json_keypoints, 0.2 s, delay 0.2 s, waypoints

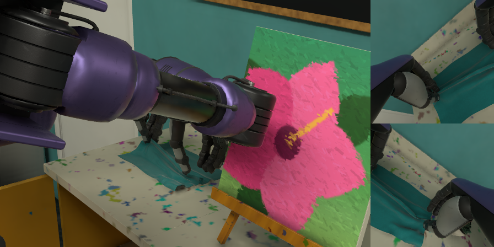R 733 176 62, 0 0 -100, 100 -8 0, 32, tips 26 53 218, 37 111 219, 7 111 219, -21 109 212, -48 112 191. L 759 450 62, 0 0 -100, -100 9 0, 0, tips 26 -67 218, 37 -90 220, 7 -87 219, -22 -88 213, -48 -92 191. Camera -277 -1143 824, 56 75 -36, 80 -60 -2
{"right": {"points": [733.3, 175.6, 181.8, 707.4, 178.2, 61.8, 759.2, 173.9, 61.8], "thumb": [26.3, 52.9, 217.6], "index": [36.9, 111.1, 219.2], "middle": [7.2, 111.2, 218.7], "ring": [-21.3, 108.8, 212.0], "little": [-47.7, 112.1, 190.7]}, "left": {"points": [759.1, 450.1, 182.0, 749.4, 450.6, 62.0, 769.3, 448.8, 62.0], "thumb": [25.7, -67.1, 218.2], "index": [37.1, -90.1, 220.1], "middle": [6.6, -87.2, 219.2], "ring": [-21.8, -88.2, 212.8], "little": [-47.6, -92.0, 191.4]}}

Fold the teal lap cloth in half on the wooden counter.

{"right": {"points": [732.5, 177.0, 175.9, 705.8, 179.2, 55.8, 760.2, 174.7, 56.0], "thumb": [26.4, 51.6, 217.5], "index": [36.9, 112.6, 219.1], "middle": [7.3, 112.2, 218.5], "ring": [-21.9, 113.1, 212.5], "little": [-47.8, 117.2, 190.6]}, "left": {"points": [758.8, 450.1, 182.0, 749.0, 450.7, 62.0, 769.9, 448.8, 62.1], "thumb": [27.7, -80.7, 214.0], "index": [36.1, -81.7, 217.1], "middle": [6.9, -85.9, 218.5], "ring": [-21.7, -88.8, 212.8], "little": [-47.6, -91.9, 191.4]}}
